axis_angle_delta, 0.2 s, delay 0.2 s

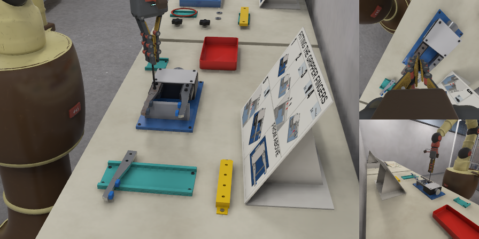R 457 41 171, 6 -3 -100, 61 79 1, 4. Base. Camera 984 -1097 691, -32 80 -50, 93 36 -1

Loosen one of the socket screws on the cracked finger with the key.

position: -0.1 -0.1 0.2; rotation: 0.02 0.02 -1.00 3.1; gripper: 0.0
base: 0.0 0.0 0.0
